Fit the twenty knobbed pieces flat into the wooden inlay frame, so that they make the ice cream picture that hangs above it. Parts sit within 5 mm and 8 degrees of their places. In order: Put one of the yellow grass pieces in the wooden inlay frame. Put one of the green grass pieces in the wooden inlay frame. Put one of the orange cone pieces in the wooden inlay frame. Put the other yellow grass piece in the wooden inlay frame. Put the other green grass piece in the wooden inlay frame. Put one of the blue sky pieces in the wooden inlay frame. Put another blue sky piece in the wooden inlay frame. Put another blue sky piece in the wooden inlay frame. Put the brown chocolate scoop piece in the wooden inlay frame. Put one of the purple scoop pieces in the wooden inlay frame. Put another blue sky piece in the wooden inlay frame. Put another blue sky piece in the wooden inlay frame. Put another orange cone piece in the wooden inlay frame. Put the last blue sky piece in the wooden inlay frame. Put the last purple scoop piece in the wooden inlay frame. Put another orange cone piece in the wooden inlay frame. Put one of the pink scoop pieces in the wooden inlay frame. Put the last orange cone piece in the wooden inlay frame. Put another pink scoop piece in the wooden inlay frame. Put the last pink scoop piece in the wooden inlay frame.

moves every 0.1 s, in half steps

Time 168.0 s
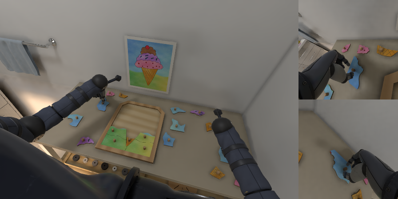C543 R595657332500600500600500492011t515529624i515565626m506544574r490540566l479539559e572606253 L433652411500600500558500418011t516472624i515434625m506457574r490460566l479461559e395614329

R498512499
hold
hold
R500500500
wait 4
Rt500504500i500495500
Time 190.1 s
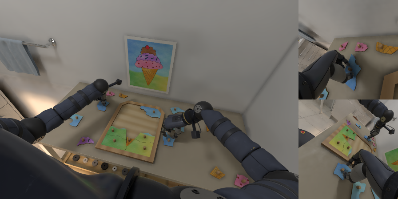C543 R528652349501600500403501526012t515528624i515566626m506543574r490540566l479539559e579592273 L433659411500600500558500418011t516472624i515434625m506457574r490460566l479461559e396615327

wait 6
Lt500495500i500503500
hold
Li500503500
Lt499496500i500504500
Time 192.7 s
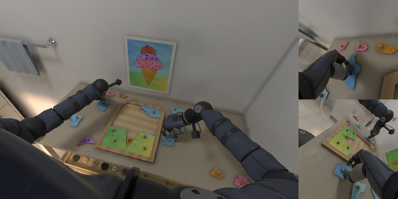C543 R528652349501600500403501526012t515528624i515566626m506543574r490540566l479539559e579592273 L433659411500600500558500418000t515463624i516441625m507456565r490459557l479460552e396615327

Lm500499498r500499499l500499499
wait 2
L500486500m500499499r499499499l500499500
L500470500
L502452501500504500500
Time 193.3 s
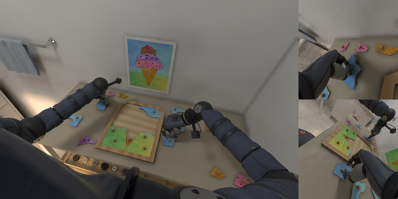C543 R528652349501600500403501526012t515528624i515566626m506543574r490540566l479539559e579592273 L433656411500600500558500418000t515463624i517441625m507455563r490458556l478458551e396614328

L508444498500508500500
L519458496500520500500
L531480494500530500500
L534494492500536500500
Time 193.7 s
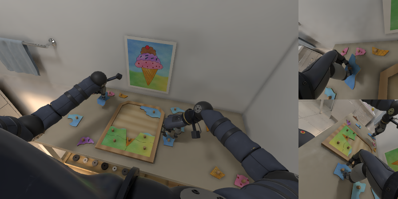C543 R528652349501600500403501526012t515528624i515566626m506543574r490540566l479539559e579592273 L437647410500600500546500411000t515463624i517441625m507455563r489457556l478458551e394613329

L534500492500536500500
L533500493500536500500e484494502
L533500493500536500500
L533500493500536500500t502490497i500508498
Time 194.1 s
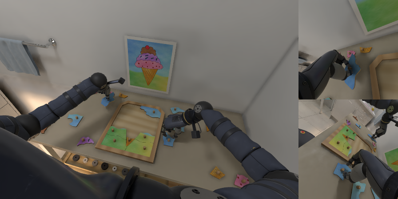C543 R528652349501600500403501526012t515528624i515566626m506543574r490540566l479539559e578592273 L445647409500600500519500402000t515463624i517441625m507455563r489457556l478458551e392612329

L534500492498536499500
L535498494498536499500
L535500494501536498500
L535500494501536498500
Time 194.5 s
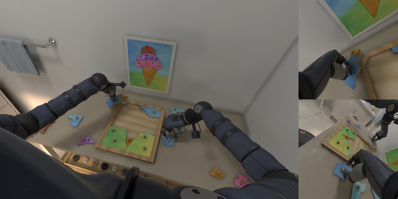C543 R528652349501600500403501526012t515528624i515566626m506543574r490540566l479539559e578592273 L453647407500600500491500400000t515462624i515440626m507455563r489457556l478458551e390611330

L534500492500536500500
L533498493500536500500
L535500494500536500500
L535500494499536497500t501492497i501510497
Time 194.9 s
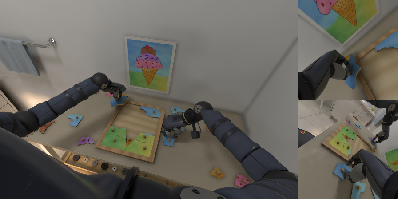C543 R528652349501600500403501526012t515528624i515566626m506543574r490540566l479539559e578592273 L460647406499600500464500407000t516462624i515440626m507455563r489457556l478458551e391610332

L534500492499536497500
L534498492500536500500
L535498494500536500500
L535500494500536500500
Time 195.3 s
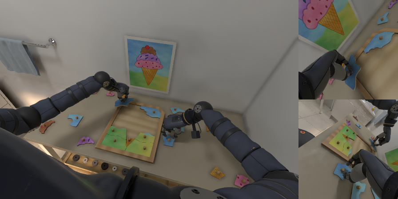C543 R528652349501600500403501526012t515528624i515566626m506543574r490540566l479539559e578592273 L468647405500600500440500420000t515463624i516441625m507455563r489457556l478458551e392607335

L534504492500534500500
L531508494499532497500
L523518494498526499500
L512526496500514500500
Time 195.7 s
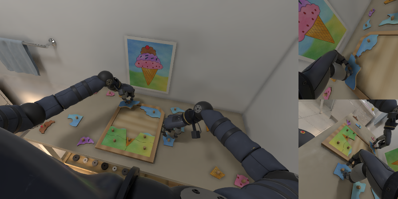C543 R528652349501600500403501526012t515528624i515566626m506543574r490540566l479539559e578592273 L475649403500600499422499437000t515463624i516441625m507455563r489457556l478458551e395605337

L506528499
L500520500
hold
hold
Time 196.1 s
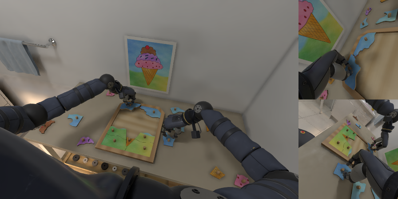C543 R528652349501600500403501526012t515528624i515566626m506543574r490540566l479539559e578592273 L476653403500600500421500438000t515463624i516441625m507455563r489457556l478458551e397606337

hold
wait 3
L498500499502506497500
L498502499502510494500
L500502500502508494500
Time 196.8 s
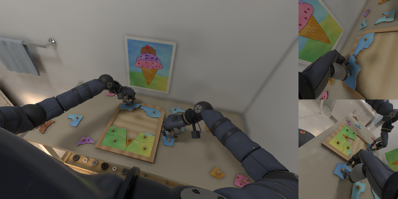C543 R528652349501600500403501526012t515528624i515566626m506543574r490540566l479539559e578592273 L475654403502600500419502441000t515463624i516441625m507455563r489457556l478458551e395606336

L500504500
L500506500501502498500
L500506500
hold
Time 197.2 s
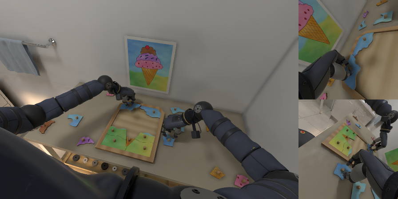C543 R528652349501600500403501526012t515528624i515566626m506543574r490540566l479539559e578592273 L475655403504600501418504443000t515463624i516441625m507455563r489457556l478458551e395607336

hold
hold
hold
hold
hold
hold
hold
L501500498
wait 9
L500500500500502500500
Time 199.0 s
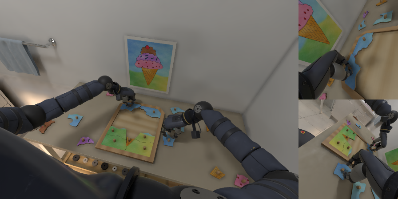C543 R528652349501600500403501526012t515528624i515566626m506543574r490540566l479539559e578592273 L476655403504600501418504443000t515463624i516441625m507455563r489457556l478458551e395607336

L500504500
L500506500
L500508500
L500506500t500491498i502510497
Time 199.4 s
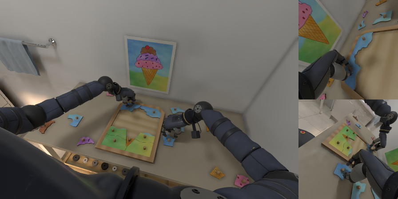C543 R528652349501600500403501526012t515528624i515566626m506543574r490540566l479539559e578592273 L476656403504600501417504444000t515463624i516441625m507455563r489457556l478458551e396607336

hold
hold
hold
hold
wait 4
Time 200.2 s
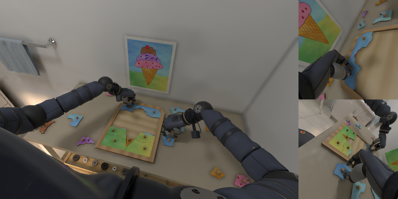C543 R528652349501600500403501526012t515528624i515566626m506543574r490540566l479539559e578592273 L476656403504600501417504444000t515463625i516441626m507455563r489457556l478458551e396607336

L500500500500498500500
hold
L500500500500498500500
hold
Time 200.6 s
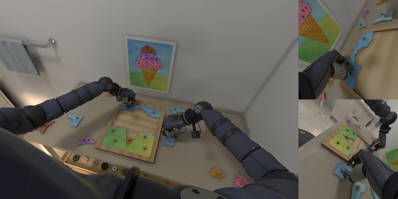C543 R528652349501600500403501526012t515528624i515566626m506543574r490540566l479539559e578592273 L476656403504600501418504442000t515463625i516441626m507455563r489457556l478458551e396607335

hold
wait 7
L499500502500498500500
hold
L500502500500498500500
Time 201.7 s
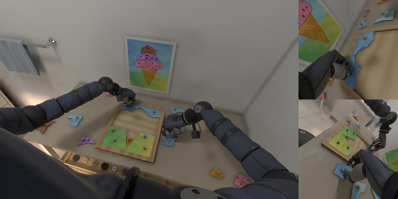C543 R528652349501600500403501526012t515528624i515566626m506543574r490540566l479539559e578592273 L476657403504600501419504442000t515463625i516441626m507455563r489457556l478458551e396607335

hold
L500500500
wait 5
Lt502491497
hold
hold
Lt500496499i500505499
Lt499500500i499500500
Lt500502500i500499500
Lt500503500i500497500
Lt500504500i500496500
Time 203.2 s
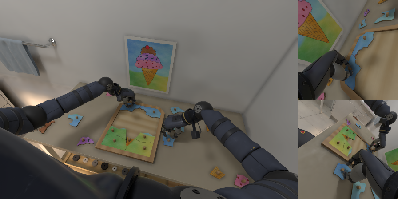C543 R528652349501600500403501526012t515528624i515566626m506543574r490540566l479539559e578592273 L476657403504600501419504441004t515465625i516438626m507455563r489457556l478458551e396607335

Lt500509500i500493500m500500502r500501502l500501501
Lt500509500i500496500m500502506r501503503l501502505
Lt500508499i499499499m500501505r500502506l500501503
Lt500505499m500501507r500501504l501501506
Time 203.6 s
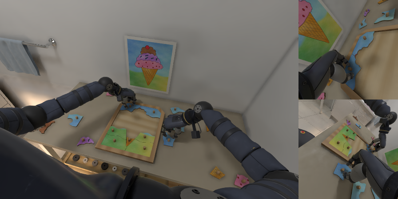C543 R528652349501600500403501526012t515528624i515566626m506543574r490540566l479539559e578592273 L476657403504600501419504441014t515474624i515434625m507456568r490460561l478460555e396607335

Lt500502500m500499504r500500503l501501504
Lt500498500m499499504r500500502
Lm499500502r500500502
Lt500497500m500500502r500500502l500500501
Lr500500502l500500501
Lm500500502r500500502
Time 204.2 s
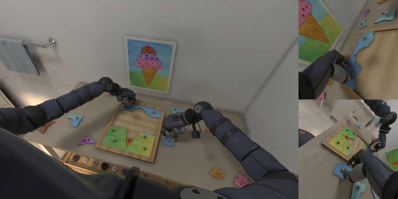C543 R528652349501600500403501526012t515528624i515566626m506543574r490540566l479539559e578592273 L476657403504600501419504441012t515472624i515434625m506456573r490460565l479461559e396607335

hold
hold
L500486500
L498470499
L489456498500496500500e479488510
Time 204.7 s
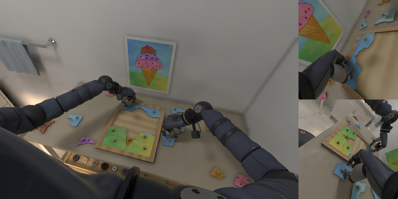C543 R528652349501600500403501526012t515528624i515566626m506543574r490540566l479539559e578592273 L476653403504600501419504441012t515472624i515434625m506456574r490460566l479461559e395607336

L478450493500492500500
L449462483498482499500
L421482474497472501500
L409496470497468501500
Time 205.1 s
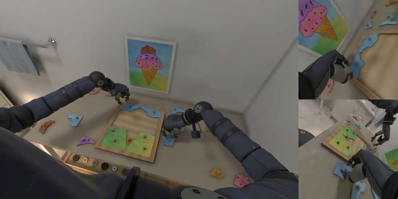C543 R528652349500600500403500526012t515528624i515566626m506543574r490540566l479539559e578592273 L465646400504600501428503431012t515472624i515434625m506456574r490460566l479461559e384607333

L412500470500466500500
L413502468499466502500
L413500468497468501500
L412500470497468501500
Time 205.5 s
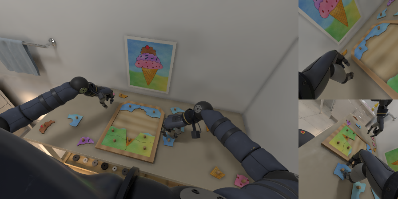C543 R528652349501600500403500526012t515528624i515566626m506543574r490540566l479539559e578592273 L448645394503600502445503416012t515472624i515434625m506456574r490460566l479461559e368609323

L411502472499466502500
L411502472499466502500
L412500470499468502500
L412500470499468502500
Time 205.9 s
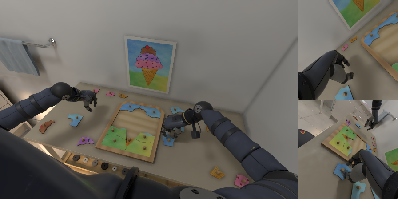C543 R528652349501600500403500526012t515528624i515566626m506543574r490540566l479539559e578592273 L426646387503600502471502404012t515472624i515434625m506456574r490460566l479461559e355608311

L412500470497468501500
L412500470497468501500
L412500470499468502500
L411500472499466502500
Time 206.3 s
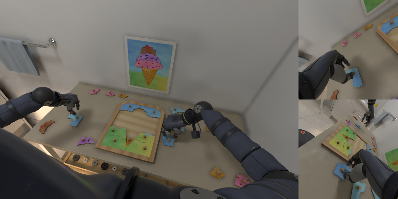C543 R528652349501600500403500526012t515528624i515566626m506543574r490540566l479539559e578592273 L406645380502600501496502400012t515472624i515434625m506456574r490460566l479461559e344602300

L412502470499466502500
L412502470498468503500e457460459
L413500468498468503500e461456462
L414500471499466502500
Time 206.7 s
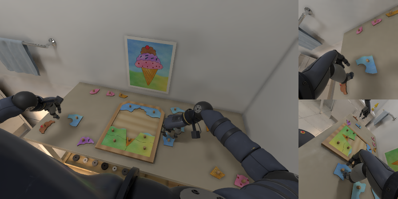C543 R528652349501600500403500526012t515528624i515566626m506543574r490540566l479539559e578592273 L386645373501600501521501402012t515472624i515434625m506456574r490460566l479461559e334594290

L414504471497468501500
L424510473497472501500
L441520480499478502500
L466528489499488502500
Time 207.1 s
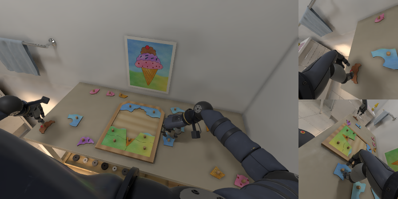C543 R528652349501600500403501526012t515528624i515566626m506543574r490540566l479539559e578592273 L370648368501600500541500409012t515472624i515434625m506456574r490460566l479461559e330588281

L488528497
L500518500
L502506501
hold
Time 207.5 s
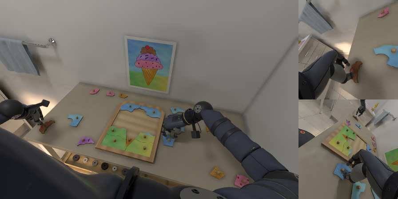C543 R528652349501600500403501526012t515528624i515566626m506543574r490540566l479539559e578592273 L368652368500600500543500410012t515472624i515434625m506456574r490460566l479461559e331590280

hold
L500500500
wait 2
R499512497
R499522497
R499524497
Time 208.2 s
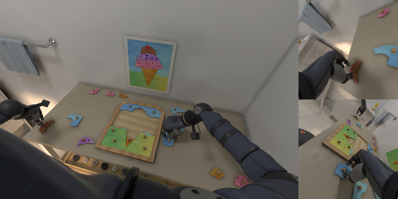C543 R528655349501600500403501526012t515528624i515566626m506543574r490540566l479539559e578593273 L368652368500600500543500410012t515472624i515434625m506456574r490460566l479461559e331590280

R501522498
R500518500
R500512500
hold
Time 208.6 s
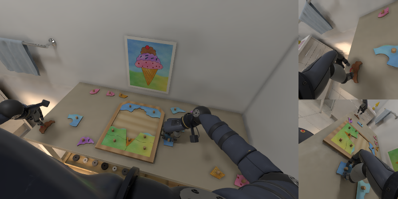C543 R528658349501600500403501526012t515528624i515566626m506543574r490540566l479539559e577594273 L368652368500600500543500410012t515472624i515434625m506456574r490460566l479461559e331590280

hold
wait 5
Rt500505500i500493500
hold
Ri500498499
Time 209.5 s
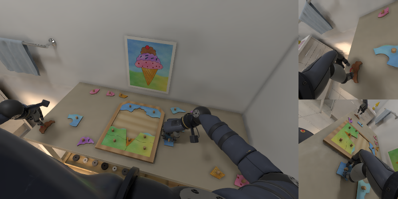C543 R528659349501600500403501526007t515531624i515561626m506544574r490540566l479539559e577594273 L368652368500600500543500410012t515472624i515434625m506456574r490460566l479461559e331590280

Rt500504500
Rt500504500
Rt500504500
Rt500504500i500502500
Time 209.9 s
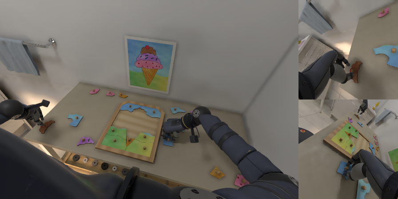C543 R528659349501600500403501526003t515535624i515562625m506544574r490540566l479539559e577594273 L368652368500600500543500410012t515472624i515434625m506456574r490460566l479461559e331590280

Rt500504500
Rt500504500
Rt500505500i500502501
Rt500502499i500498500
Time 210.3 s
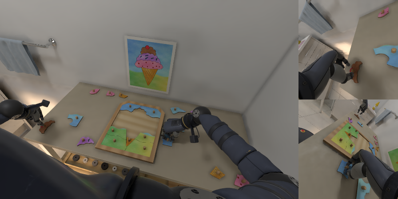C543 R528659349501600500403501526000t515539625i515564625m506544574r490540566l479539559e577594273 L368652368500600500543500410012t515472624i515434625m506456574r490460566l479461559e331590280

Rt501505497i501493498m500500498r500500498l500500499
Rt501506497i501489497m500500497r500500497l501500497
Ri501491497m500500497
Rt501508498m500500497r500500497
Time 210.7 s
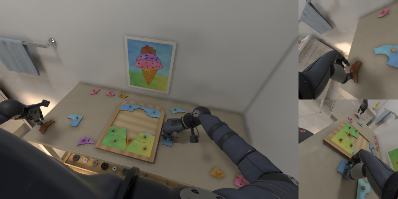C543 R528659349501600500403501526000t515539624i516562625m506544572r490540564l479539557e577594273 L368652368500600500543500410012t515472624i515434625m506456574r490460566l479461559e331590280

Ri501493498m500500497r500500497l501500498
Rm500500497l500500498
Rm500500497r500500497l500500498
Rm500500497l500500498
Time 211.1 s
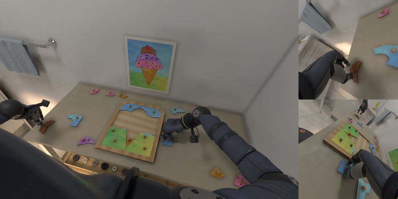C543 R528659349501600500403501526000t515540624i516562625m506544568r490540561l479539555e577594273 L368652368500600500543500410012t515472624i515434625m506456574r490460566l479461559e331590280

R500492500
R500480500m500500497r500501497l500501498
R497462501
R496446502500504500500
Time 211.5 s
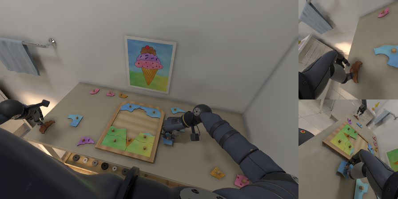C543 R528654349501600500403500526000t515540624i516562625m507544565r490541558l479540552e578593273 L368652368500600500543500410012t515472624i515434625m506456574r490460566l479461559e331590280

R485450512500512500500t500508497m500501498r499501499l500501499
R467470521500524500500
R452488528500532500500
R451498530500534500500r500501499l500501499
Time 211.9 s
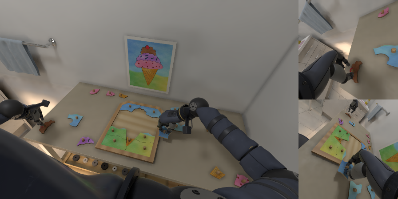C543 R522647353501600500409501541000t515540624i515562625m507545563r490542557l478541551e578592275 L368652368500600500543500410012t515472624i515434625m506456574r490460566l479461559e331590280

R453500531500534500500
R453498531500536500500e483510522
R453498531502536501500
R454500529502534501500
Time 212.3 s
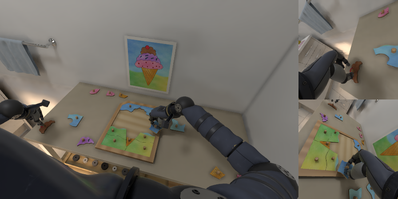C543 R511647360501600500423501564000t515540624i515562625m507545563r490542556l478542551e573595280 L368652368500600500543500410012t515472624i515434625m506456574r490460566l479461559e331590280

R452500528500534500500
R451500530500536500500
R453500531500536500500
R456500530501534498500
